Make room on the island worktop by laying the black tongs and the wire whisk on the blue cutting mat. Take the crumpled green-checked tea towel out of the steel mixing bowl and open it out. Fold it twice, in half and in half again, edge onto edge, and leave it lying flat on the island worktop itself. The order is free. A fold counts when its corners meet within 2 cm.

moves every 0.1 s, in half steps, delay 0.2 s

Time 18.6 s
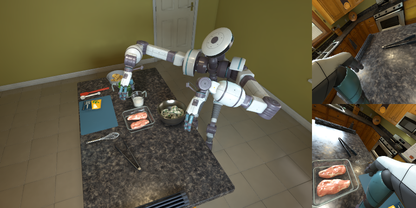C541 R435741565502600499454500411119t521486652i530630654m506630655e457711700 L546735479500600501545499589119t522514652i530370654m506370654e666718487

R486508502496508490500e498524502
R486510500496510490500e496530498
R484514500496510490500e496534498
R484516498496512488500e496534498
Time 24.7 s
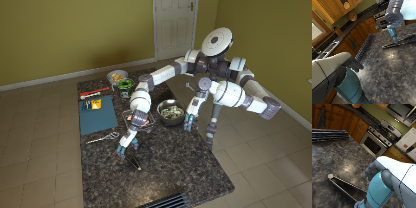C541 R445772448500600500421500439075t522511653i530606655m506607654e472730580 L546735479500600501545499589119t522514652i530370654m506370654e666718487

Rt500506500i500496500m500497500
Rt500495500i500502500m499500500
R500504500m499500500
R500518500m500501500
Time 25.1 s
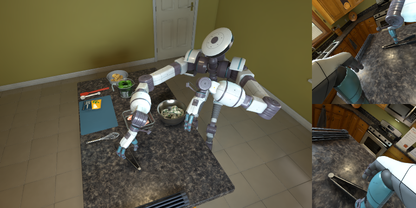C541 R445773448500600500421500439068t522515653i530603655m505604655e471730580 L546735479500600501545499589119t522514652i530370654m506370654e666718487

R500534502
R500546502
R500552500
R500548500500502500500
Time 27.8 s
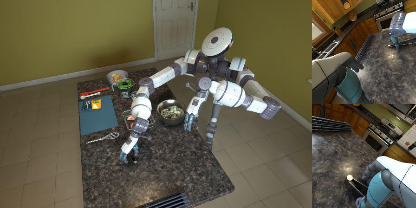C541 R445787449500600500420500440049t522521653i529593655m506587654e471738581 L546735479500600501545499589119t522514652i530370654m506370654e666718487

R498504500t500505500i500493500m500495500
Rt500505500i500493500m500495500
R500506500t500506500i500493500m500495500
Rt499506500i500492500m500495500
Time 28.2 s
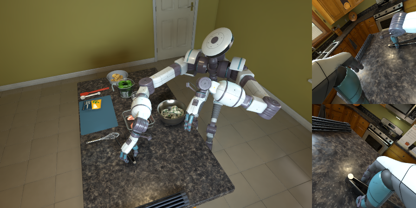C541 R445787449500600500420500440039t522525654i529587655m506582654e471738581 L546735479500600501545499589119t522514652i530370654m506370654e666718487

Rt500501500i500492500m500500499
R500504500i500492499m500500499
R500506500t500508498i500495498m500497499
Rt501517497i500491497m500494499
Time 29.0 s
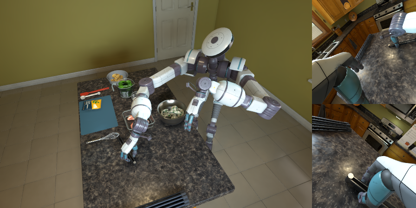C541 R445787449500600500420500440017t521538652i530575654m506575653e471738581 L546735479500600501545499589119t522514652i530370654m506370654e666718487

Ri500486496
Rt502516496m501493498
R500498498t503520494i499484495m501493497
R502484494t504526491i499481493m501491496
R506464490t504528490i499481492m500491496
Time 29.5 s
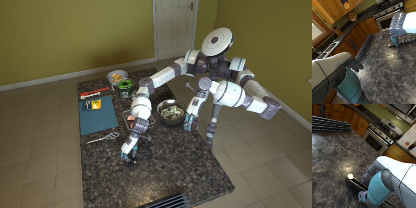C541 R445787449500600500420500440016t521537652i530574654m506573653e471738581 L546735479500600501545499589119t522514652i530370654m506370654e666718487

R510434486t504529490i499479492m500489496
R512412484
R504400496500498500500e504448492
R492406516502494500500
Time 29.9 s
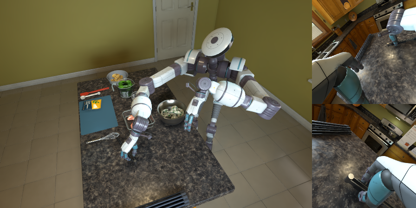C541 R447778446500600500420500440015t521537652i530573654m506572654e473733578 L546735479500600501545499589119t522514652i530370654m506370654e666718487

R466434550502488500500
R448470576500482500500 L498500502
R434492594500482500500e434506600
R434498596500482500500e440506602
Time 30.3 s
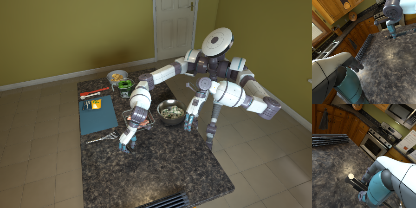C541 R442761454499600500425499433015t521537653i529573654m506572654e467727587 L546735479500600501545499589119t522514652i530370654m506370654e666718487

R438500594502482498500e450510598
R438500594502482498500e456510596 L502500500
R438500594502482498500e462508596
R436502596502482498500e466506596
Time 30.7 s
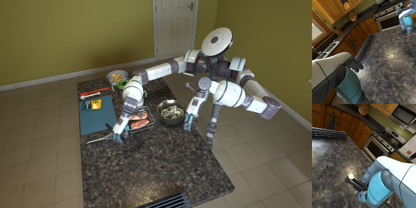C541 R431761471500600500434500425015t521537653i529573654m506572654e456729607 L546735479500600501545499589119t522514652i530370654m506370654e666718487

R436500594500482498500e472506594
R436502596500482500500e474502590
R438498594500482500500
R438502596502482500500
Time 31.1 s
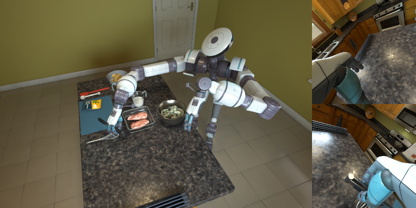C541 R416761493499600499445499416015t521537653i529573654m506572654e449730627 L546735479500600501545500589119t522514652i530370654m506370654e666718487

R436496592502482498500
R436502594502484498500
R438502594500484500500e494498572
R440502592500482500500e496492566
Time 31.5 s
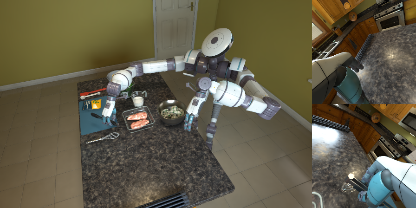C541 R403762513500600500457500410015t521537653i529573654m506572654e447731643 L546735479500600501545499589119t522514652i530370654m506370654e666718487

R444514586502482500500
R452532574502486500500
R468552548500492498500t505530490m501489495
R484566522
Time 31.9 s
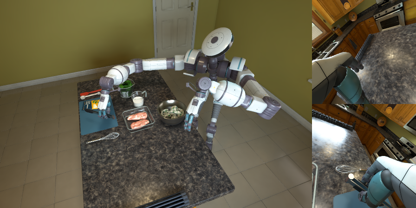C541 R393764529499600500467500406015t521537653i529573654m506572654e447731656 L546735479500600501545500589119t522514652i530370654m506370654e666718487

R494562506502500500500
R498546502 L502500498
R502522500
hold
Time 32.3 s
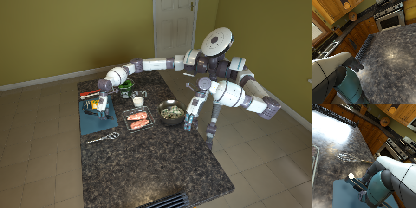C541 R389776534500600500469501405015t522537653i529573654m506572654e447735659 L546735479500600501545499589119t522514652i530370654m506370654e666718487

L500500502
R500500500
hold
hold
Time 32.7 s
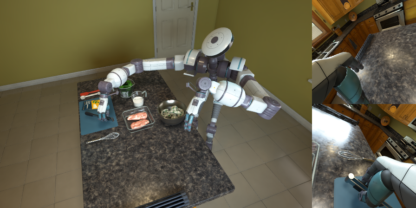C541 R390778534500600500469501405015t522537653i529573654m506572654e447735659 L546735479500600501545499589119t522514652i530370654m506370654e666718487

R500516500
R500532500
R500542500
R500536500t503523493i500485494m500492496
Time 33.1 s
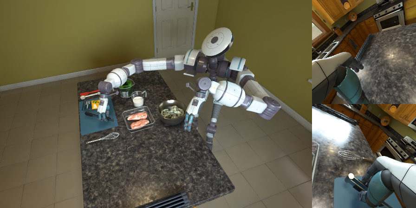C541 R390781534500600501469501405015t522537653i529573654m506572654e447736659 L546735479500600501545499589119t522514652i530370654m506370654e666718487

R500524500t501508498i500495498m500497498
Rt500499500i500501500m500501500
L502498500
Rm500501500
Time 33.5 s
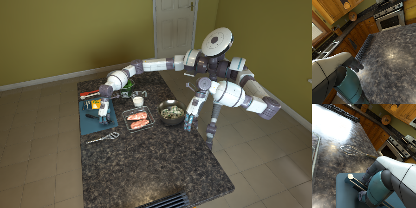C541 R389787534500600501469501405018t522535653i530574654m506572654e447738659 L546735479500600501545499589119t522514652i530370654m506370654e666718487

Rt500502500i500500499
Rt499500499i500501499m500502499
Rt499498499i500507500m500508500
Rt499495499i500512500m501514500
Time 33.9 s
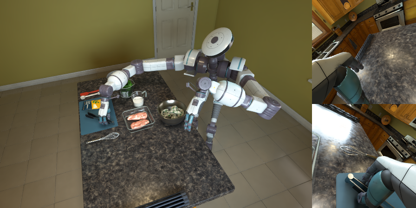C541 R389787534500600501469501405026t522531654i530577654m505576654e447738660 L546735479500600501545499589119t522514652i530370654m506370654e666718487

Rt499492499i500516499m501517499 L500500500
Rt499490499i500514499m501515499
Rt500495500i500506500m500506500
Rt500500501i500500501m499499501
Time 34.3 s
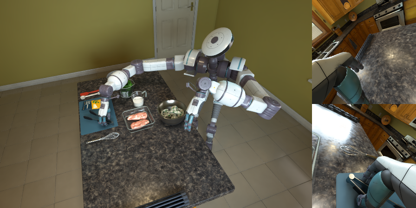C541 R389786534500600501469501405052t521522652i530594654m506594653e447738660 L546735479500600501545499589119t522514652i530370654m506370654e666718487

Rt500503501i500497501
hold
Rm500499500
hold
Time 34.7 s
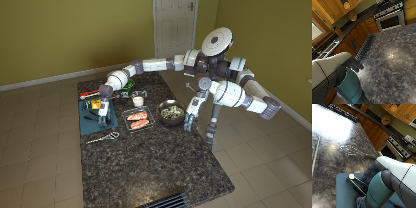C541 R389786534500600501469501405051t521522653i530593655m505593654e447738660 L546735479500600501545499589119t522514652i530370654m506370654e666718487

R500498500
R500482500
R500462500e500482504
R500434498
R500416492500498502500t500502500i500498500m500498500
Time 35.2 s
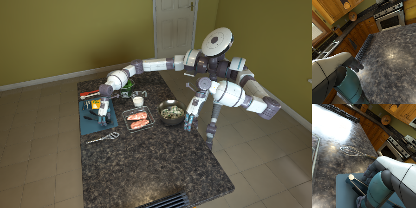C541 R389783534500600501469501405050t521522653i530593655m506593654e447736660 L546735479500600501545499589119t522514652i530370654m506370654e666718487

R496416468500488508500t500501500i500499500m501500500
R490432442500476514500t501509499i500494499m500497500
R486456414500464522500t500501500i500498500m500499500
R484478400502458528500t500502500i500498500e506492388
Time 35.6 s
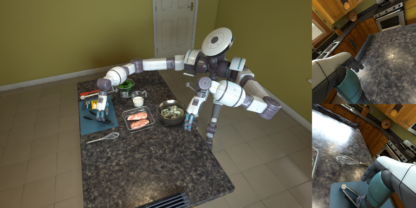C541 R388765526493600499481498402043t522527653i530589654m506591654e447733652 L546735479500600501545500589119t522514652i530370654m506370654e666718487

R482492394502454530500t500511498i500492499m500496499e514490384
R482496396500454530500t499500500i501500500m500499500
R484506406500460528500t500498500i500502500m500499500
R486514418500468522500t500494501
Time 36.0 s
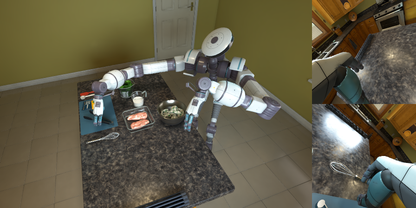C541 R384763507476597496510498401034t521533652i530585654m506589654e449731628 L546735479500600501545499589119t522514652i530370654m506370654e666718487

R486534432500482514500
R488548444
R490550460
R494540476
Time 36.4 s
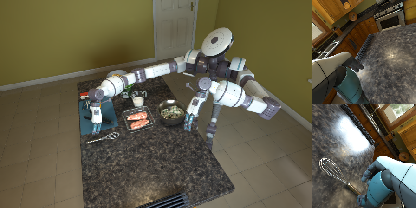C541 R381770490468594491525500403042t521527653i530589654m506589654e455732608 L546735479500600501545499589119t522514652i530370654m506370654e666718487

R496524490
hold
hold
hold
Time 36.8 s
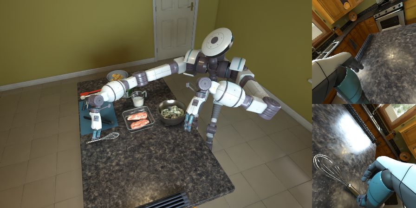C541 R380774488467594491525500403042t521527653i530589654m506589654e457733603 L546735479500600501545499589119t522514652i530370654m506370654e666718487

R500502500
R500516500500498498500
R500530500502498494500
R500544500502500492500
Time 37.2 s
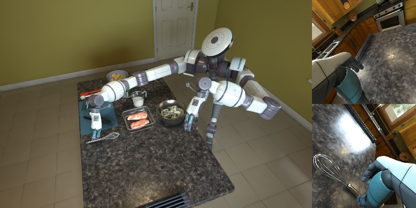C541 R380775488468594491525500403042t521527653i530589654m506589654e457734603 L546735479500600501545499589119t522514652i530370654m506370654e666718487

R500550498502502492500
R500548500502500492500
R500534500502500494500
R500520500
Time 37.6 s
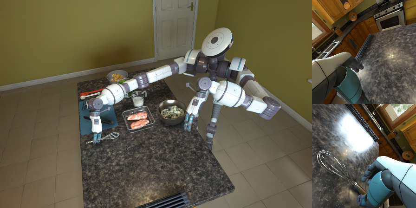C541 R380785488473596492525499403042t521527653i530589654m506589654e460737598 L546735479500600501545499589119t522514652i530370654m506370654e666718487

hold
R498506502
hold
R498504500
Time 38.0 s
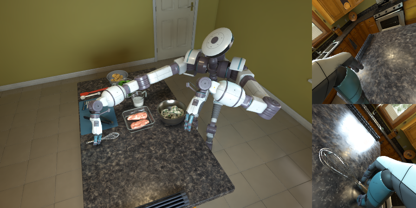C541 R380787488474596493525499403042t521527653i529588654m506589654e461737596 L546735479500600501545500589119t522514652i530370654m506370654e666718487

R498504500502500500500
R498506500i501502501
hold
hold
R500506500t500502500i500499500m500499500
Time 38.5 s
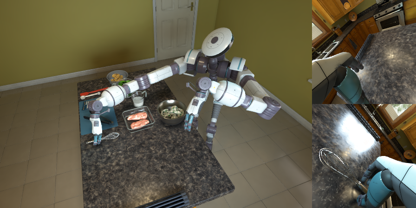C541 R380787488475596493525499403042t521527653i530589655m506589654e462737595 L546735479500600501545499589119t522514652i530370654m506370654e666718487

Rt500505500i500495500m500496500
Rt500505500
Rt500504500i500495500m500496500
R498504502t500504500i500494500m500496500
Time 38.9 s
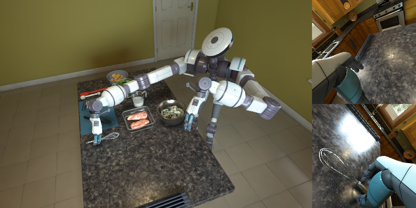C541 R380786488475596493525499403037t521530653i530587655m506587654e462737596 L546735479500600501545499589119t522514652i530370654m506370654e666718487

Rt500504500i500494500m500496500
Rt500504500i500494499m500496500
Rt500504500i500493499m500496500
Rt500504500m500496500
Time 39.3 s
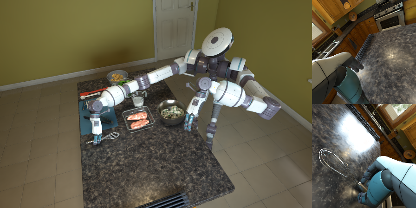C541 R380786488475596493525499403026t522535653i529581655m506581654e462737596 L546735479500600501545499589119t522514652i530370654m506370654e666718487

Rt500504500m500496500
Rt500504500i501496500m500496500
Rt500504500m500496500
Rt499504500i500501500m500496500
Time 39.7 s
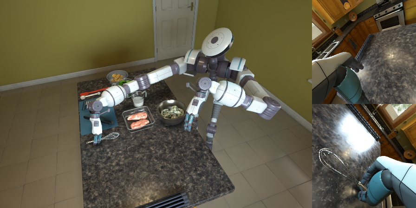C541 R380787488475596493525500403016t522540653i530576654m506576654e462737596 L546735479500600501545499589119t522514652i530370654m506370654e666718487

Rt499499500m500499500
Rt500508498i500495499m500498499
Rt502516495i500489497m500496498
Rt502522492i500486495m500494497
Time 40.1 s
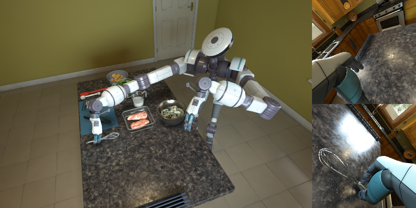C541 R380787488475596493525500403015t521540654i530576654m506575655e462737596 L546735479500600501545499589119t522514652i530370654m506370654e666718487

Rt502520493m500493497
Ri499486495
hold
R498504502m501493497
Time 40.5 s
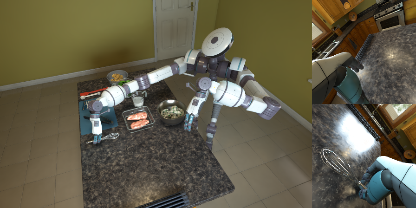C541 R380787488475596493525500403011t522543653i530575654m505574654e462737596 L546735479500600501545499589119t522514652i530370654m506370654e666718487

R498502502 Lt500499500i500501500m500502500
R500486504 L496502508500506500500t500495501i500505501m500505500
R504464506 L494502520500514500500t500492501i500508501m500508500
R506432510t502513496i500490497m500495498 L492502530500522500500t500490501i500509501m500510500
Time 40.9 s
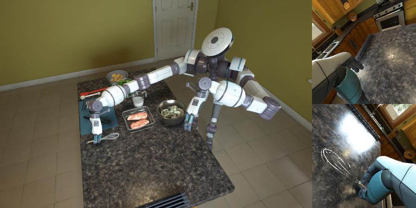C541 R380785489475596493525500403011t521543653i529575654m506574654e461737596 L545735480500600501548499588116t522510653i530374654m506373654e666718487

R510412516 L492502538500526500500t500490500i500510500m500511500
R510406536500506498500t502514496i500489497 L490504544500530500500t500490500i500510500m500511500
R508418558500516498500e458482596 L488504548500534500500t499490500i500510500m500511500e506506502
R502444582500532498500t501514496e454492630 L484506554500538500500t499489500i500510500m500511500
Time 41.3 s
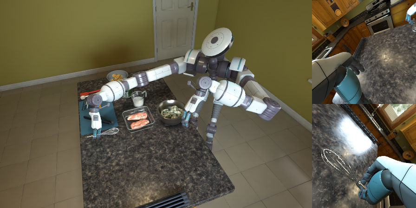C541 R382770492474596494524500403011t522543653i529575654m506574654e457732605 L544736487500600500562500579092t522499653i530386655m506385654e667720487

R500470596498544498500t502517494i500487495m500494497e458500644 L482504556502540500500t500489500i500510500m500511500
R500490606498550498500t502520493i500486495m501493497 L484506558502542500500t500489500i500510500m500511500
R498496606500550498500 L484504556502542500500t500490500i500511500m500511500
R498498606500548498500 L484506558502542500500t500492500i500505500m500505500
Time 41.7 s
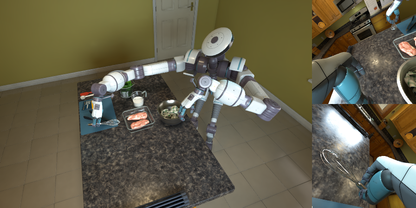C541 R382762512474596501495500400011t521543653i530574654m506574653e448732633 L541737498500600500582500558066t521485653i530399655m506399654e667722486

R498498608500548498500m500494498 L484506558502542500500t500498500i500504500m500504500
R496498610500550498500 L484504558500542500500t500498500i500502500
R496500610500550500500 L484504558500542500500t500497500i500505500m500502500
R496500608500550500500e506486586 L484506558502542500500t500501500i500501500e478510500
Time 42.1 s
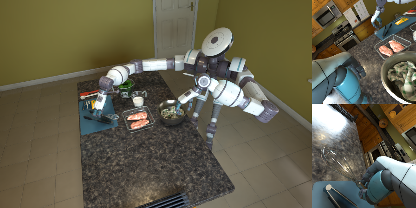C541 R382762535476597510460499408011t521543653i530574654m506574654e446731657 L537738511500600500595500530053t521479653i530406655m506406654e664726486

R496498608502548498500 L482506558502542500500t500499500
R496496608502548498500 L484506558502542500500
R496498610502550498500 L484506558502542500500m500499500
R494500610502552498500 L484506558502542500500
